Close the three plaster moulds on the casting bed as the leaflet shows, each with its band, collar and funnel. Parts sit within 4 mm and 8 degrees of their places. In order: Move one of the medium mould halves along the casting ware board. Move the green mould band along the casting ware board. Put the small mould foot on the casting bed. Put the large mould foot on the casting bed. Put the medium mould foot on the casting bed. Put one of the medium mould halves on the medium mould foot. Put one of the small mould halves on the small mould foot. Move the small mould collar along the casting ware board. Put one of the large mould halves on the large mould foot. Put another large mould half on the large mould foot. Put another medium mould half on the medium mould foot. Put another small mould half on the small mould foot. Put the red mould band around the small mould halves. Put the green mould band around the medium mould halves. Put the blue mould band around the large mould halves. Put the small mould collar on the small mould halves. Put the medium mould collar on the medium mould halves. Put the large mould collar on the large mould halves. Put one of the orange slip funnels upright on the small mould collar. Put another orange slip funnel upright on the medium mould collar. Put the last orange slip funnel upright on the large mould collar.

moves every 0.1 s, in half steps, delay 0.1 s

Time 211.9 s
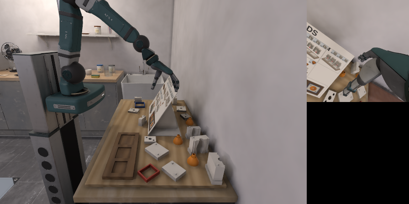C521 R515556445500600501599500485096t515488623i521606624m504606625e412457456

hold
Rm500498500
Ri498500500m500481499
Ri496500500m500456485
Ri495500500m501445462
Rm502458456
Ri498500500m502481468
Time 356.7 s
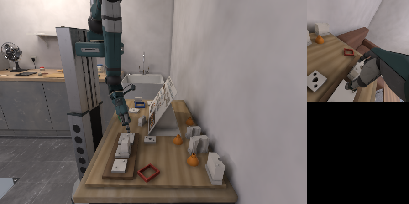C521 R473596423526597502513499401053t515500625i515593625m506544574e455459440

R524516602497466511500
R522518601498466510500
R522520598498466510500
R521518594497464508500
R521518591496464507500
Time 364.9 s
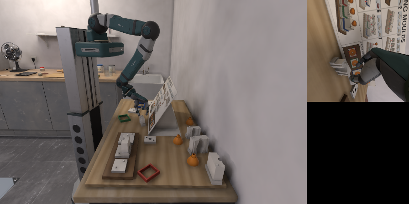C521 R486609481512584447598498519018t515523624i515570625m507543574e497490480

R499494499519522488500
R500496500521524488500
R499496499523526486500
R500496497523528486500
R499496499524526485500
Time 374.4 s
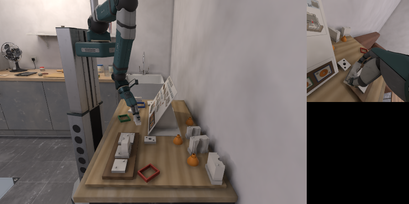C521 R479595446527596508528500404035t515512624i516579625m507545563e469461448

R483466399499518501500
R482472401499516501500
R481482399499516501500
R481490394499516501500
R482498392500514500500
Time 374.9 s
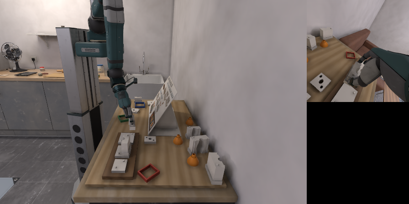C521 R475588419527596503512500401035t515512624i516579625m507545563e455450444

R482500392499512501500
R482502403499510501500
R482506415500510500500
R486510430500508500500
R488516445
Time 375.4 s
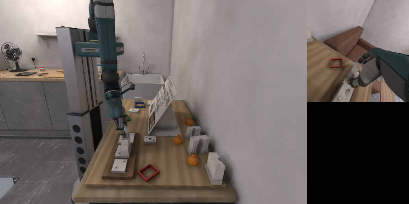C521 R471588393526596501501500400035t515512624i516579625m507545563e447452439

R492534460499502501500
R493552470
R495560483500502500500
R496558493
R497546500t503523496i501478496m500500499
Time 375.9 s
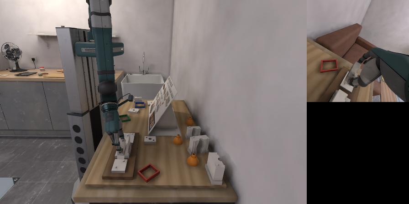C521 R470598383526597500498501400035t515512624i516579625m507545563e445464435

R499534501
R500522500
R500514500
hold
R500502500
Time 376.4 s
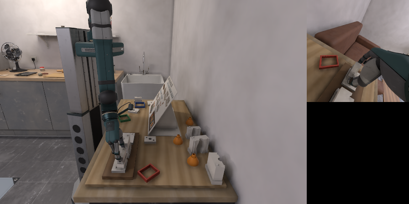C521 R470607383526597500498501400034t516513624i514579625m507545562e446472434

hold
hold
hold
R501500499499498501500t500522496i503478496
R503502500497496503500
R504504501497496503500
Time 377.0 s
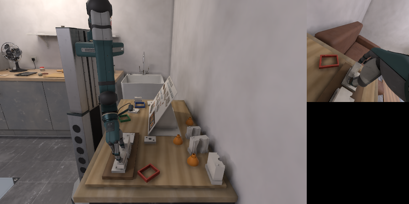C521 R470608383525597500499500400034t516513624i514579625m507545562e446473434

R503506500
R500508500
R499508501
R499508501
R497508500
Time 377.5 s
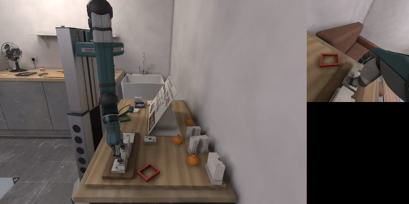C521 R470610383525597499501499400034t515513624i515579625m507545562e446475434

hold
R497502500
hold
hold
Rt501517498i502483498
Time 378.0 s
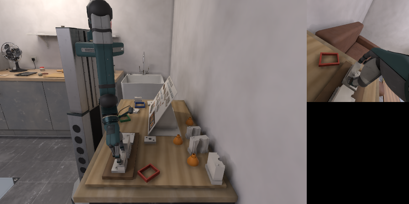C521 R469611383524597499500499400035t515512624i515580625m507545562e446476434

R500500500t500506500i501494500
Rt500499500i500501500
Rt500497500i500503500
Rt500495500i500505500
Rt500494500i500507500m500499505
Rt500496500i500505500m500498507
Ri500502500m500499508
R500498500m499500506
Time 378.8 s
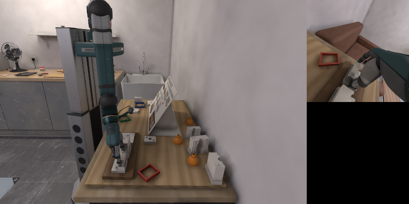C521 R469611383524597499500499400045t515506624i515587625m507544566e446476434

R500484500t500501500m499500505
R500468500
R500452500m500500502
R500446503
R504452510
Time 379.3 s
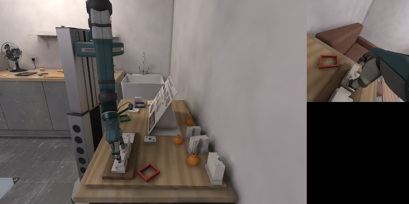C521 R469605383525597499500499400044t515506624i515587625m506544574e446470435

R511466520501498499500
R522482537500496497500
R530494557500494497500
R540504576501492496500
R548512587500490494500
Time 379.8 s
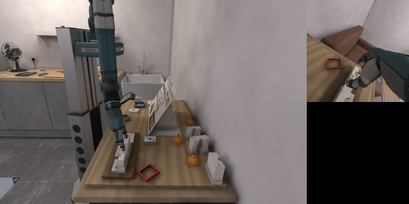C521 R473597390526597499503499400044t515506624i515587625m506544574e449461437

R549526591500488494500
R549538591503488494500
R551544590503488494500
R549544589502486493500
R545542584502486493500
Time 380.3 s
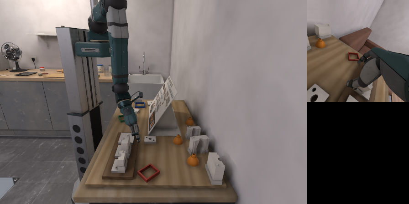C521 R485604413530595503513499401044t515506624i515587625m506544574e461467442

R541538577503488494500
R536532566501488496500
R529526553501490496500
R522522537500494497500
R515520527501496499500
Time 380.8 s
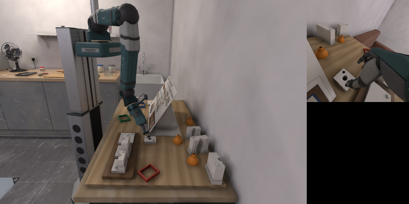C521 R495613432534594508524500403044t515506624i515587625m506544574e472477448

R510516516501496499500
R505512509
hold
hold
hold
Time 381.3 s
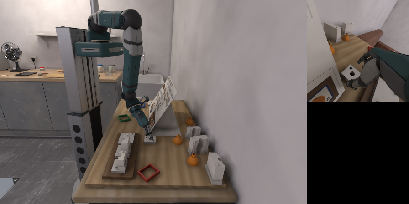C521 R497617436534593509526500403044t515506624i515587625m506544574e475481450

R503516503t500502500i500498500
R506530503t500509500i500491500m500500498
R503532503t500503500i500497500m501500500
R500524500t501511500i501490500m500500498
R500518500t500499500i500502500m500500501
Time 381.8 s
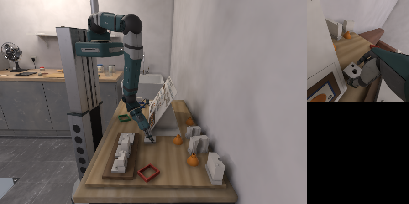C521 R498622436535593510526500404036t515511624i515582626m506544573e475486451

R500514500
Rt499495500
hold
hold
R497502500t500505500i500495500
hold
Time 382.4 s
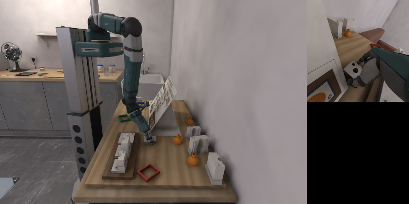C521 R498625436535593510526500404038t515510624i515583626m506544574e475489451

R499502501t500505500
Rt500504500i500495500
Rt500501500i500498500
Rt500505499i500493499m500500499
Rt501510499i501489499m500500497
Rt501511498i501488498
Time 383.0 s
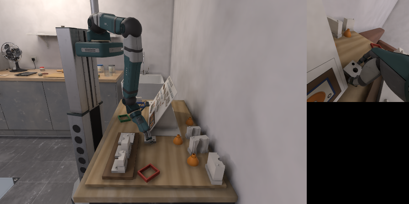C521 R498625436535593510526500404031t515515624i515578625m506544574e475489451

Rt501513498i502488498m500500497
Ri501488498m500500497
Rm500500497
Rm500500497
hold
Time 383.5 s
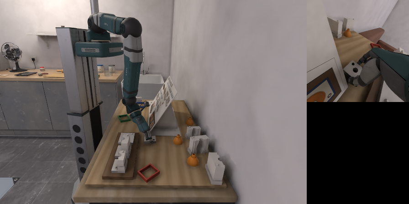C521 R498625436535593510526500404029t515515624i515577625m506544569e475489451

Rm500500497
R500498500
R500486500m500500497
R500470500
R499450501
R494436506m500501498
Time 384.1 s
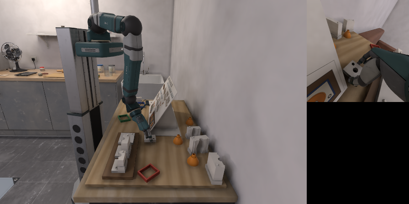C521 R498622436535593509526500404030t515515624i515577625m506544564e475486451

R488430514
R483434519
R481446524
R480462525
R474486531
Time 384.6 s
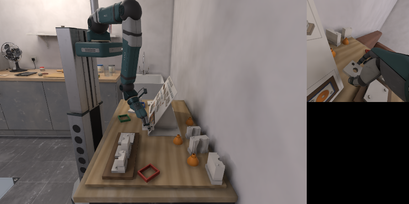C521 R494606440535593509526500404030t515516624i515577625m506545562e475471451

R467508538
R457528550
R448538561
R441542568
R439544570500502500500
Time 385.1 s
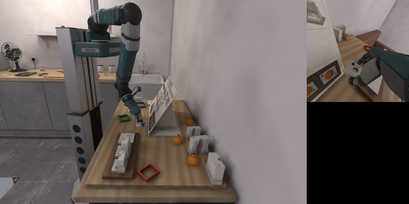C521 R484608451534593509526500404030t515516624i515577625m506545562e475477450

R444542563
R451538556
R461534546
R470532535
R481530521
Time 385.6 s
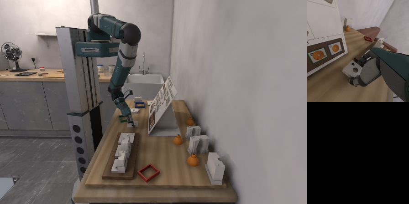C521 R471619467535593509526500403030t515516624i515577625m506545562e473497452

R491526508
R499520501
R499514501
hold
R500502500
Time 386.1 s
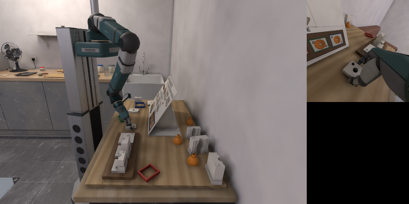C521 R468625470535593509526500403030t515516624i515577625m506545562e472504453

Rt500513498
hold
Rt500509499i501491499
Rt500503500i500497500
Rt500499500i500501500
Rt500497500i500503500
Rt500495500i500505500
Rt500494500i500506500m500499505
Rt500494500m500499506
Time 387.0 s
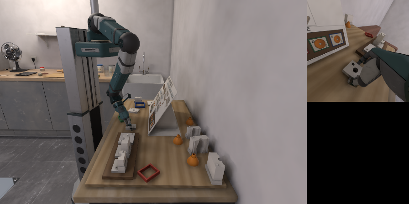C521 R468625470535593509526500403034t515513624i515580625m506545562e472505453

Ri500503500m500501507
R500498500t500499500i500501500m500500506
R500484500t500501500m500500505
R501470499t500502500m500499504
R506460494
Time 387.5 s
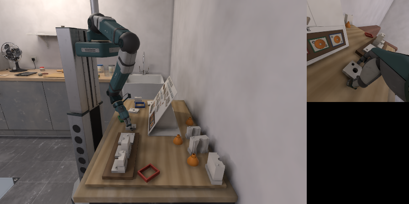C521 R468624470535593509526500403041t515508624i515584625m506544572e472504453

R510458490500502497500
R523464478501502496500
R537470464500504494500
R553470449500504492500
R565468438500506492500
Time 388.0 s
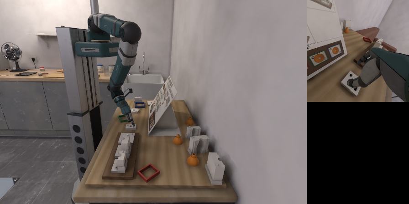C521 R473614465537592509524500403039t515509624i515584625m506544574e474492451

R568464432500506492500
R569462431499506490500
R571464429500506489500
R571464429500506489500
R571462429502506490500
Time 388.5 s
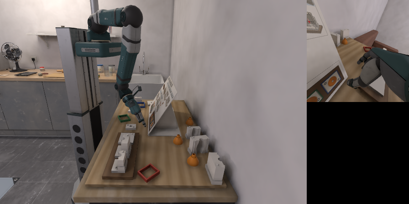C521 R491605447546589507519498402039t515509624i515584625m506544574e476476451

R571462429502506490500
R568462429500506489500
R568464429500508489500
R568464429500508489500
R571464429502506490500
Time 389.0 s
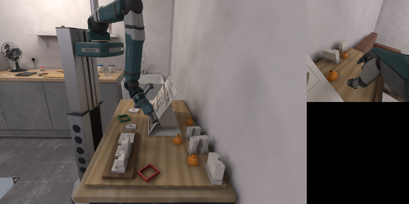C521 R510595429554584504512497401039t515509624i515584625m506544574e476465453

R571462429502506490500
R568462429500506489500
R568464429500506489500
R569462428500506489500
R569462428500506489500
